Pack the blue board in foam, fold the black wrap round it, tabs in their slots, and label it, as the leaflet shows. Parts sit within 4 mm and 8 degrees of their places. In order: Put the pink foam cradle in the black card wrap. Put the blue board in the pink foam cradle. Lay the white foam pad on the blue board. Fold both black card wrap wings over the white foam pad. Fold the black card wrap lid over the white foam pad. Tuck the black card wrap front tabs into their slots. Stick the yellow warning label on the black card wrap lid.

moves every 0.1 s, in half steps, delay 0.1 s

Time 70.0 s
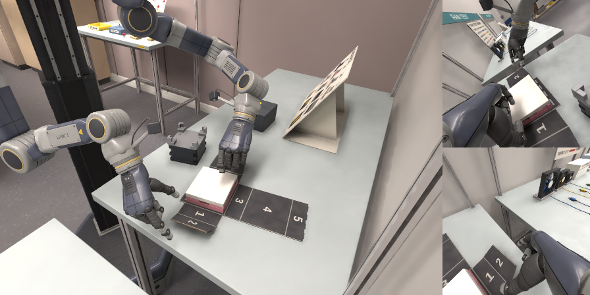C536 R475613346556581517500521402064t516494625i515602625m506544575r490540566l478539559e376599383 L507613387496599490536511593021t516478606i517427608m506456574r490460566l479461560e498562488

Rt499496499i500503499
hold
R498506501499500498500t500509501i500491501 L497504499
R499520503500498494500t500513501i500489501 L497516499
R498532505500496489500t500514501i500488501 L498524501
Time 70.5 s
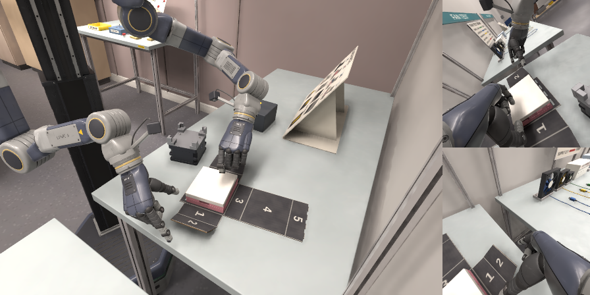C536 R475614346557580517500520402064t515492624i515599625m506544575r490540566l478539559e375600384 L507614387496599490536511593021t516478606i517427608m506456574r490460566l479461560e497563488

R497536503500494489500i500488500 L496524501
R497530503500494489500i500487500 L496522501
R499522503501496491500t500503498i500489500 L498518501
R501512508t500509499i500495500 L498510501
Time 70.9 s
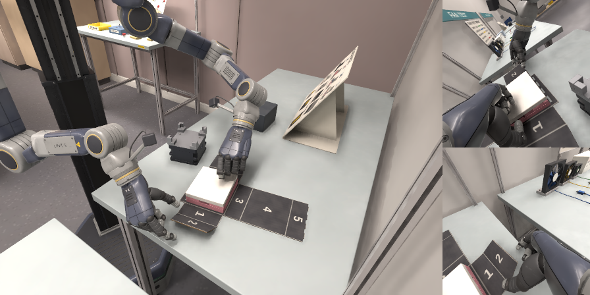C536 R475621347562576520506521402044t515504625i515583625m506544575r490540566l478539559e369601386 L507619387496599490536511593021t516478606i517427608m506456574r490460566l479461560e496566488

R505504520499500498500t500511500i500495500 L498506501
R507492525499500498500t500502500
R505478521500500494500t501511499i501484498m500500498r500500498l501500499
R506466523500498489500t502524496i503473494m500500497r500500497l501500497
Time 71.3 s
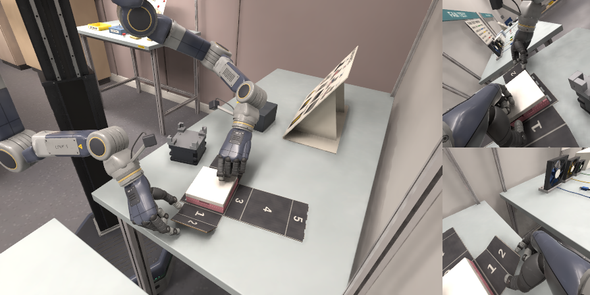C536 R476622351563575520507521402032t515513624i515577625m506544575r490540566l478539559e369602387 L507619387496599490536511593021t516478606i517428606m506456574r490460566l479461560e496566487

R509462537501494485500t502533492i504468489m500500497r500500497 Li499499502
R513462548502490482500t499495501i498514502m500500502r500500502l500500502
R514464552504490482500i497528505m500500502r500500502l500500502 Li499498503
R515468554504490482500t498480504i497531505m500500502
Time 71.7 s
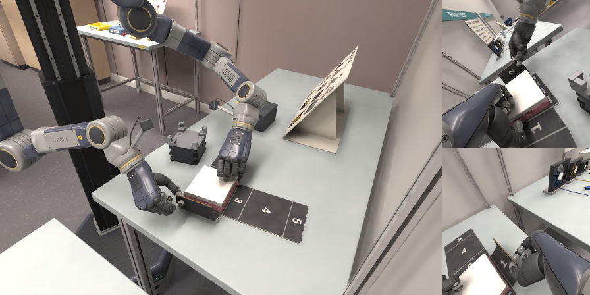C536 R479614358570568523513520403000t516535621i517555621m506544572r490540564l479539557e367602388 L507619387496599490536511593021t516478606i517429606m506456574r490460566l479461560e496566487

R516474558503486480500t500492501i500517500r500500501l500500501 Li499497503
R516486558505484477500t500498500 Li499497503
R515504554508486474500i501500500
R510518541507490478500t500501500i500495500 Li499496503
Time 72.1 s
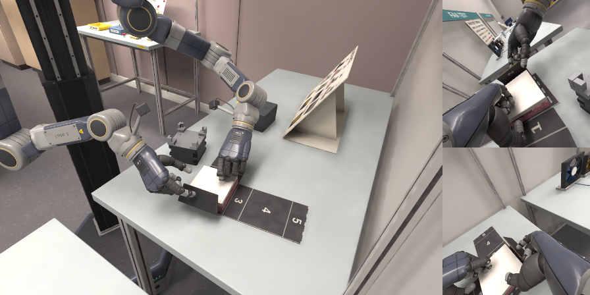C536 R483608372577554534527521406035t515517624i515589625m506544574r490540566l479539560e362603391 L507619387496599489536511593021t516478606i517429607m506456574r490460566l479461560e496566487

R505528526504496488500i500493500 Li499496503
R501532510502498495500i499492500
R498528501503500497500i499492500
R494520496i499493500 Li499496504
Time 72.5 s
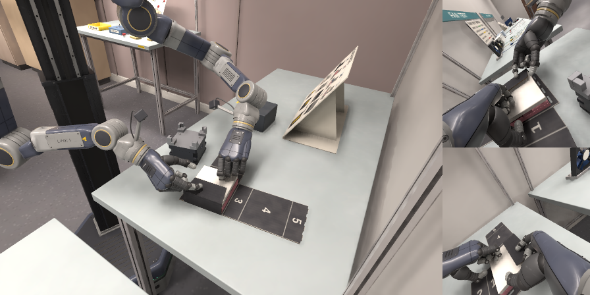C536 R485612377581545538532520407030t515517625i515582625m506544574r490539566l479539560e359604392 L507619387496599489536511593021t516478606i517429607m506456574r490460566l479461560e496566487

Ri499494500 Li499495503
Ri498495500r499501500
R497512499i498495500 Li499495503
hold
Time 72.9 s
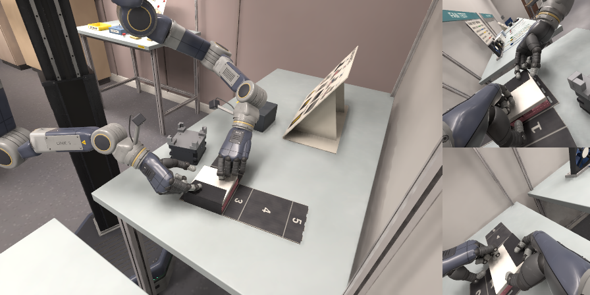C536 R485613377582544537532520407028t515518625i516577626m506544574r490540565l479539560e358604392 L507619387496599489536511593021t516478606i517428607m506456574r490460566l479461560e496566487

Rr500501501 L498496501502502499500i499495503e506490500
Ri497497499 L499478503500506500500i499494503e510484503
L503468514498506501500
L510470535498504501500i500502498
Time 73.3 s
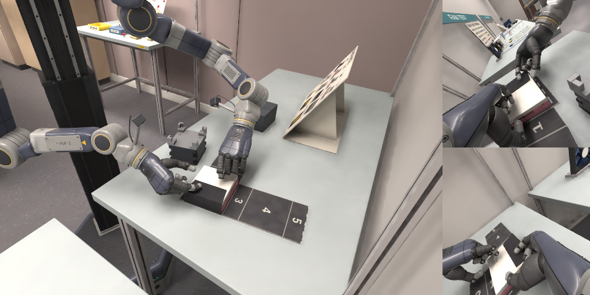C536 R485613377582544537532520407026t515518625i516574625m506544574r490540565l479539560e358604392 L508616388495599489538512592024t516478606i516423610m506456574r490460566l479461560e497564489

Rr500502502 L516482558i501504497
Ri497500500 L522494575i501504498
L523514572e472502540
L520538557e476508523
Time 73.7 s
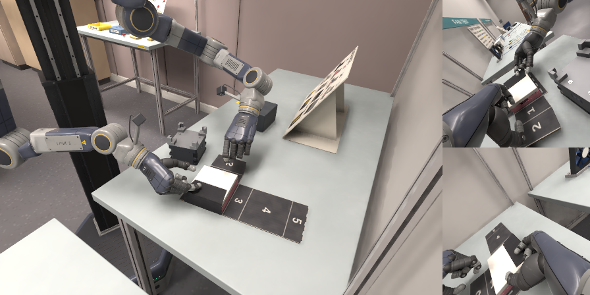C536 R485613377582544537532520407026t515518625i515575625m506544574r490541567l479539560e358604392 L512615403495599488539513591022t516479606i517427608m506456574r490460566l479461560e491564498

Ri497500500r499500500 L513550536502502499500
Ri497501499 L503546516
R497512499 L499536503504500499500
Rr499500500 L497528499
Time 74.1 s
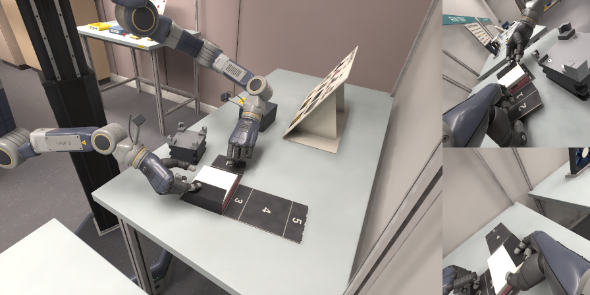C536 R485613377582544537532520407026t515518625i515574625m506544574r490541566l479539560e358604392 L514625407495599490540511591022t516479606i517427608m506456574r490460566l479461560e488568498

Ri497503500 L495518491
Rr500499500 L491506480
Ri497504501 L488490477
L489474481e514486497
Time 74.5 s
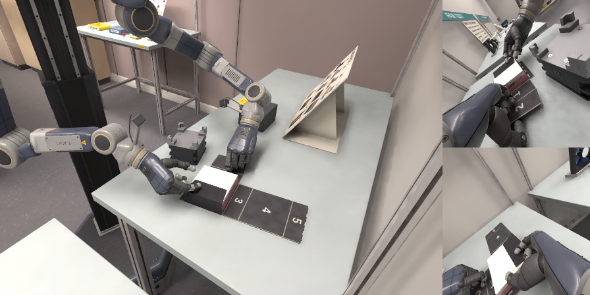C536 R485613377582544537532520407026t515518625i515574625m506544574r490540566l479539560e358604392 L513627405495599490540511591022t516479606i517427608m506456574r490460566l479461560e488569496

Ri497505501 L488464477
Ri497506500 L483458464
Ri497507500 L480458454
L476462449t501499500
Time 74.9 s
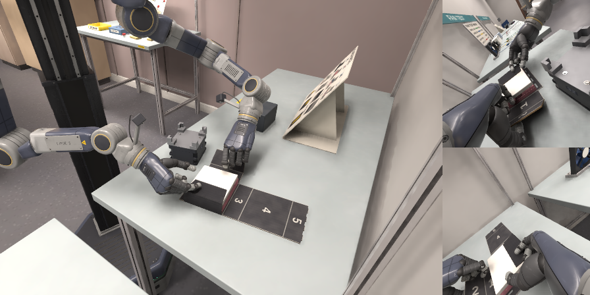C536 R485613377582544538532520407026t515518625i515574625m506544574r490540566l479539560e358604392 L510619398496599490540511591023t516480606i517427608m506456574r490460566l479461560e492566495

Ri497507500 L474468445
L474478444e528486465
Ri497508501 L474488444
L475502447t500498500
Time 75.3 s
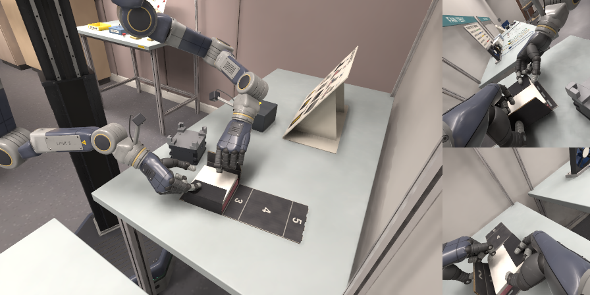C536 R485613377582544538532520407026t515518625i515574625m506544574r490540566l479539560e359604392 L505613385496599491540510591023t517480607i517427608m506456574r490460567l479461560e499562486

Ri498509501 L478514457500500500500
L484520465t500497499
Ri498508500 L486522473504500499500t500497499
Rr500501500 L491518480507500495500
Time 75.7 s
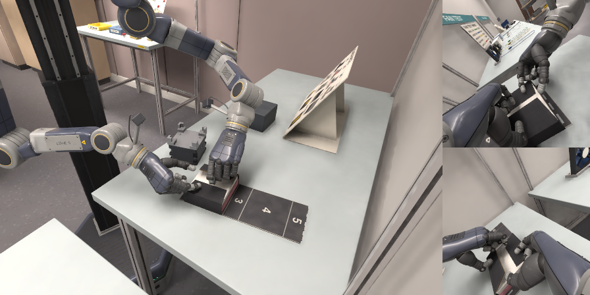C536 R485613377582544538532520407027t515518625i515575626m506544574r490540566l479539560e358604392 L501615378496600491540510591022t517479606i517427608m506456574r490460566l479461560e501563480

Ri498509500 L493514487509500495500t500498500
L497512497511500494500
R501506502501506504500 L498508501509500497500e512482487
R503496508501516504500 L500506500
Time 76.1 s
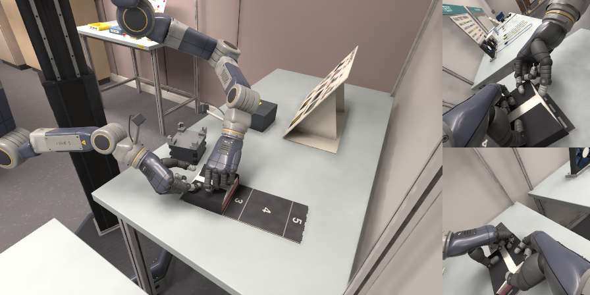C536 R485613377582544537532520407027t515518625i515576625m506544574r490541566l479539560e358604392 L500618376500600498540502592020t517477606i517427607m506456574r490460566l479461560e503562475

R503492509496524501500t500495500i497514499
R505494509489526498500i498512499r500499500 Lt500500501
R505498509483526495500
R507502508479526495500i501499500 Lt499501501i499499501
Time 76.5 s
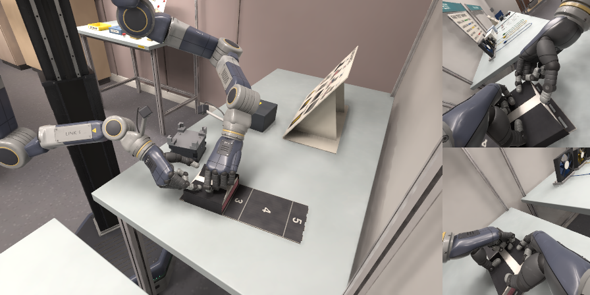C536 R486612379588545518513513402038t515513625i512590625m506544574r490540566l479539560e362604393 L500618375499600500540501592020t517477606i517428607m506456574r490460566l479461560e504560474

R505500507483520493500i502492501
R501498504492510494500i502492501
Ri501494500 Lt500502501i499499502
hold
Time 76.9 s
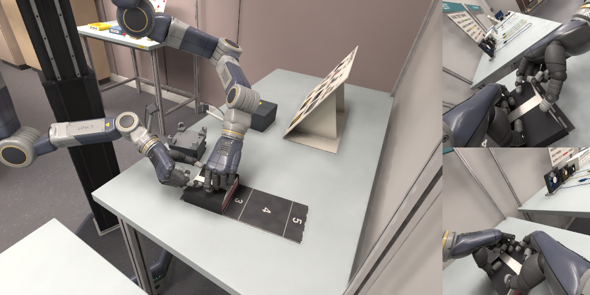C536 R487612379590543506504504400035t515512625i514583626m506544574r490540566l479539560e364603393 L500618375499600500540501592020t516477606i517428607m506456574r490460566l479461560e504560474

hold
R503504503491510499500 Lt500502501
R505506507484520497500 Li499498502
R504510505486516496500 Li499497502
R501516502492508496500 Lt500502501
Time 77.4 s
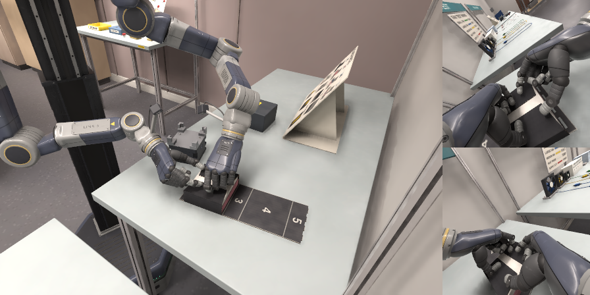C536 R488613380591542495496497400034t515513625i515581625m506544574r490540566l479539560e368602393 L500618375499600499540501592021t517478606i517429607m506456574r490460566l479461560e504560474

R497516497
R496516495 L501504504
R496512495 L501490504
Rt495501499 L502474506500498500500t500497500i500503501
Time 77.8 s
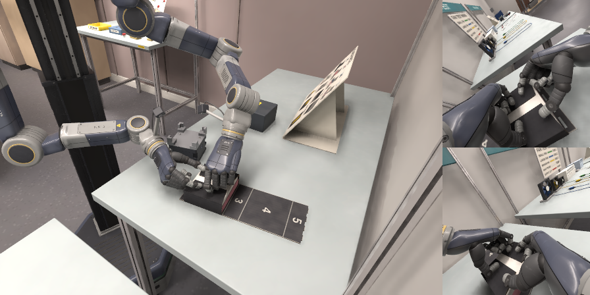C536 R488615379592540492494495400035t519512625i515580625m506544574r490540566l479539560e368602393 L500618376500600500540501592022t517479607i516427608m506456574r490460566l479461560e504560475

Rt494501499 L508456506496494501500t501495499i501506499
Rt493501499 L515448507492488503500i501503498
Rt492501500i499501501 L522466501495478504500t500493498i501507497m500500498r500500498l500500499
Rt491502500i499502500 L526488491501468502500t499500500i500501500m499500500r500500499l499500500e505486502
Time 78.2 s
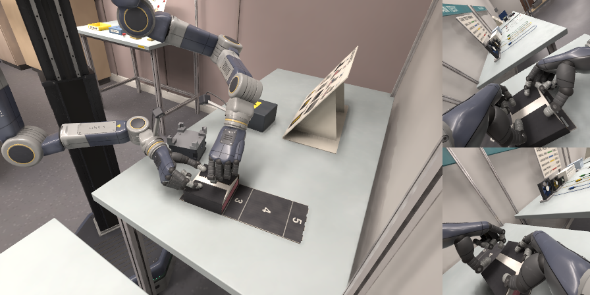C536 R488615379592539492494495400034t519512624i516580625m506544574r490540566l479539560e368602393 L503609377498600496534504594016t517475606i517431607m506456574r490460566l479461560e504558479

Ri499502500 L530500483504464501500t500499499i501504499m500500499l500500499e509482495
Rt490501500 L530502483504462501500t501493498i502508497m500500497r500500498l500500498e509484490
Rt490501500 L530500483503462501500t501500501i500499501m500500501r500500501l501500501
R497512497t489501499 L528500484503462501500t500502501i499496502
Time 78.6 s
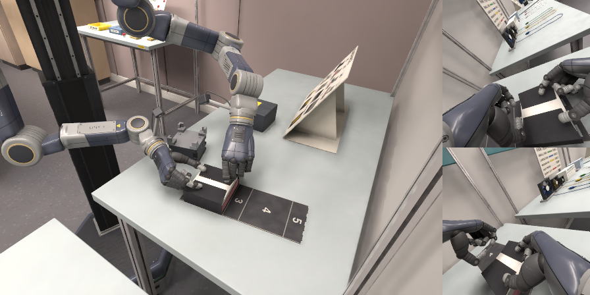C536 R488615379592539492494495400034t518513625i515581625m506544574r490540566l479539560e368603393 L510609373498600498507502600007t517470605i519439605m506456572r490460564l478461558e506554477

Rt488501499 L529500486504462501500
L529502486504462501500
Rt487501499 L526502484504462501500
L526500484504462501500e508492476
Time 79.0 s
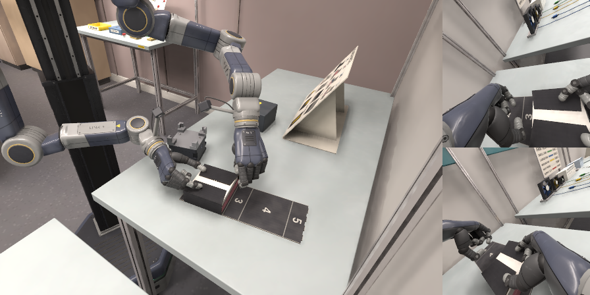C536 R488615379592539492494496400035t518513624i515581625m506544574r490540566l479539560e368602393 L516609370497600500478499598014t517473606i518433608m506456574r490460566l479461560e507553473

R497512497t486502499i499500500 L529500486503464501500e508492474
L529502486503464501500
Rt485502498 L527502486504462501500
L526500484504462501500
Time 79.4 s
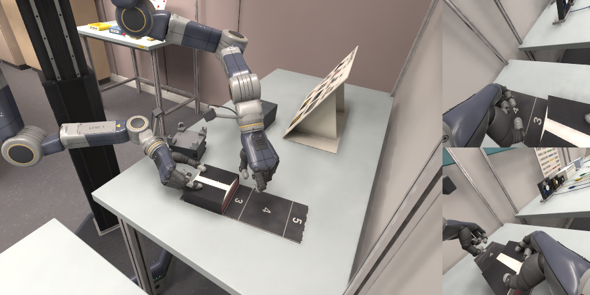C536 R488614379592539493494496400034t517513625i515581625m506544574r490540566l479539560e368602393 L523609367495600502452496587014t517473606i518433608m506456574r490460566l479461560e509552467

L528500484504462501500
Rt485502498 L529500486504462501500
L529500486504462501500e505490460
Rt484502499 L530500483504464501500
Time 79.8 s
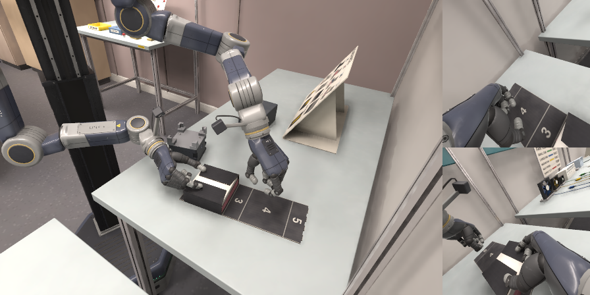C536 R488614379592539493494496400035t517513624i514581625m506544574r490540566l479539560e368602393 L529610364493600503429493570014t517473606i518433608m506456574r490460566l479461560e510552458

L532504482504464501500
L538508480504464501500
Ri500499500 L551518476503468501500
L562530472502476499500
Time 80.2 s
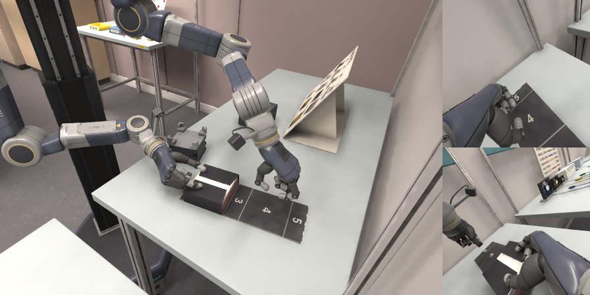C536 R488614379592539493494496400034t516513625i514581625m506544574r490540566l479539560e368602393 L536611360491600504414490550014t517473606i518433608m506456574r490460566l479461560e510551450

Rt484501497 L564538471502486499500
Ri500499500 L558538473
L542530481
Rt484502498 L526518489
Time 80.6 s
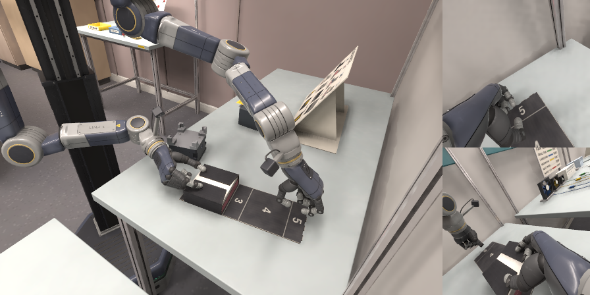C536 R489614379592539493494496400034t516512624i515580625m506544574r490540566l479539560e368602393 L551619354490599505409489539014t517473606i518433608m506456575r490460566l479461560e506553435

L511508494
hold
hold
Rt485502499
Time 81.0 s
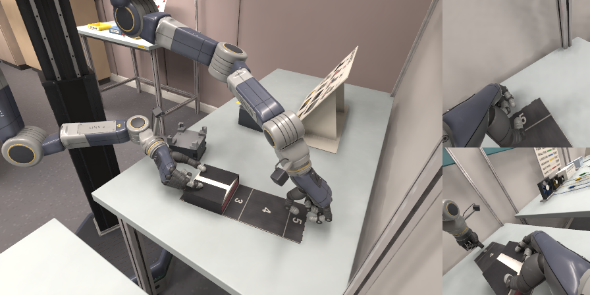C536 R489614379592539493494496400034t516513624i515581625m506544574r490540566l479539560e368602393 L554621352490599504409489540014t517473606i518433608m506456575r490460566l479461560e505554433

L498502501
L499514503e499500496
Rt485501498i500501500 L497528503
L495530504
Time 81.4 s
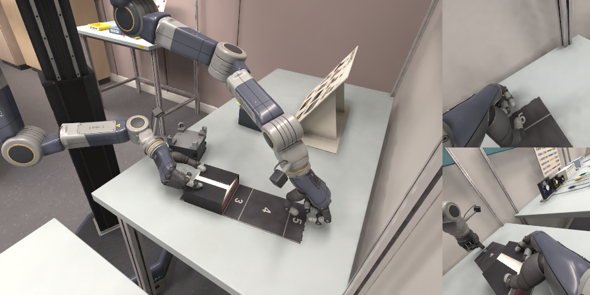C536 R488614379592539493494496400034t516513625i515581625m506544574r490540566l479539560e368602393 L553624353490599504409489540014t517473606i518433608m506456575r490460566l479461560e505554433

L491524505
Rt486501498 L489512506
L487502505
L485502505
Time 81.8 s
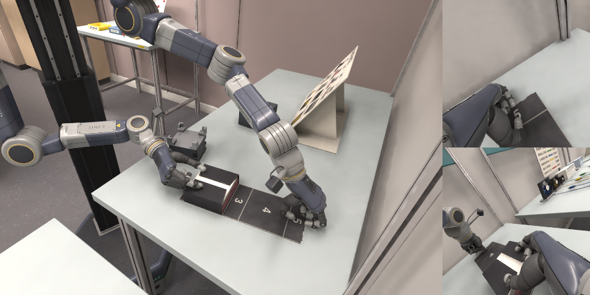C536 R488614379592539493494496400034t516513624i515581625m506544574r490540566l479539560e368602393 L552627354491599504409490540015t517473606i517431608m506456575r490460566l479461560e504556435

L485504505
Rt486501499
Ri499500500 L491504505i500505499
L491498505i500506498
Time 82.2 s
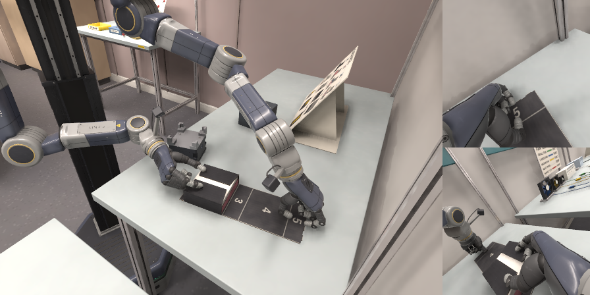C536 R488614379592539493494496400034t516513624i515581626m506544574r490540566l479539560e368602393 L551627354491600504409490540016t517474606i517428609m506456575r490460566l479461560e505556436

L491492503i500508498
Rt487501499 L492484503
L492480503i501510497
L491474503i502511497
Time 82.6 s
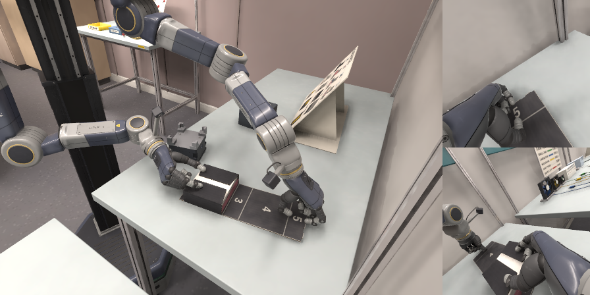C536 R488614379592539493494496400035t516512625i515581626m506544574r490540566l479539560e368602393 L551624354491599504409490540017t517474606i516427609m506456575r490460566l479461560e506555437

L488470502i502512496
Rt488501498 L487468505500500500500i502513496e510482509
L483466506499500498500
Ri500500499 L481464507i502513495
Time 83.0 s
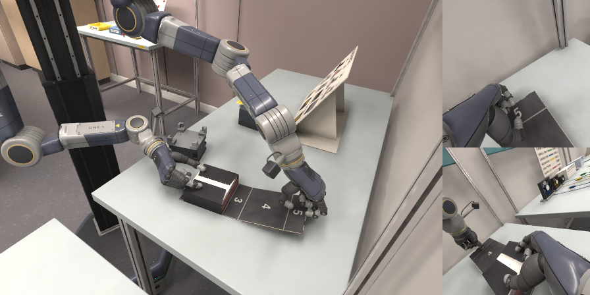C536 R488614379592539493494496400035t516512624i515581626m506544574r490540566l479539560e368603393 L550617355492600503409492540015t517474606i517430609m506456575r490460566l479461560e508552440

Rt488502499 L479466505499500498500
L475466507499500496500i502512495
L474466509499500496500
L472466510499500498500
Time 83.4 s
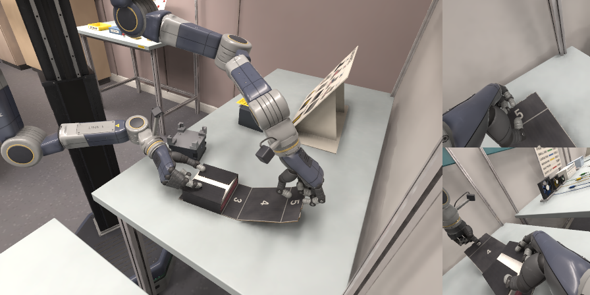C536 R488614379592539493494496400035t516512624i515581625m506544574r490540566l479539560e368603393 L547609356495600502408495540013t517473606i518434606m506456574r490460566l479461560e509550442

Rt489502500i499500501 L470468511499500498500i501508498
L468470511499500496500e507486519
Rt489502499 L468472511499500496500i500505500e506486517
Rt489502499 L471478508499500496500i500503500e505488513
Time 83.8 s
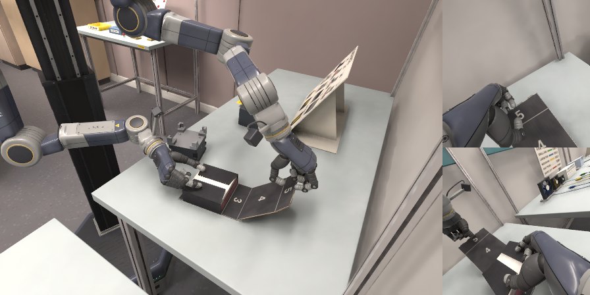C536 R488614380592539493494496400035t516512625i515581626m506544574r490540566l479539560e368603393 L542600358499600500408499539011t517473606i518438605m506456574r490460566l479461560e511546448

L477486506i499501501e503494508
Rt489502499 L484494503i499500501
Li499499501
Rt490502499 Li499499501
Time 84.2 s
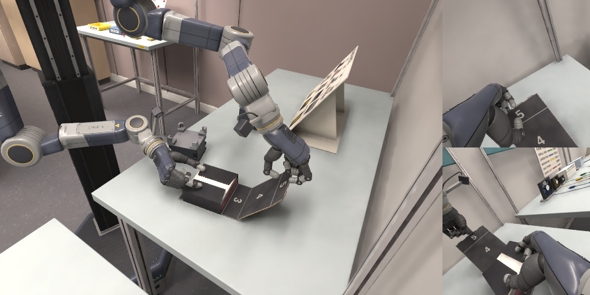C536 R488614380592539493494496400035t516512625i515581626m506544574r490540566l479539560e368603393 L539598359500600499408500539012t517473606i518436607m506456574r490460566l479461560e511545449

Li499499501
Li499500501
hold
Li499501500
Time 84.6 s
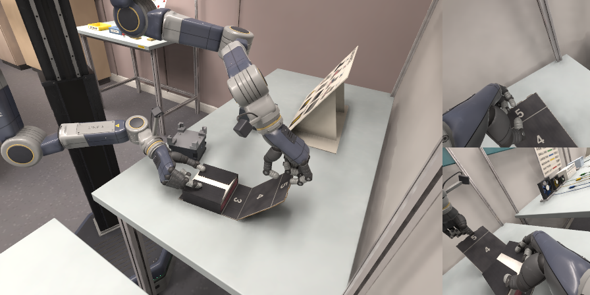C536 R488614380592539493494496400035t516512625i515580626m506544574r490540566l479539560e368603393 L539598359500600500408500539014t517473606i517433608m506456574r490460566l479461560e511545449

L507504495501500504500
L528508488505502509500
L540522482507502514500t499508501i498492500
L544542480509500520500t498509501i498489499
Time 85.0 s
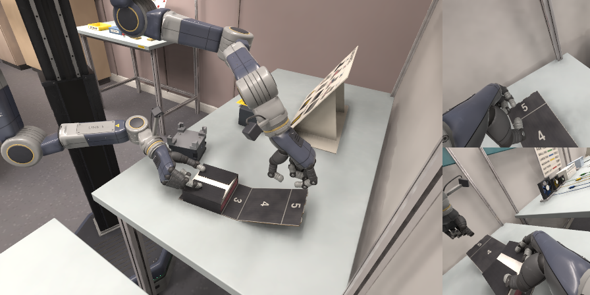C536 R488614380592539493494496400035t516512625i515580626m506544574r490540566l479539560e368603393 L544601357494600503409493540016t517475606i517432608m506456574r490460566l479461560e510545444

Ri500501499 L536562483509500520500t498508501i499491499
L523568488505500513500
Rt490503499 L509564497503500508500t500502500
L495558504501500504500e490520489
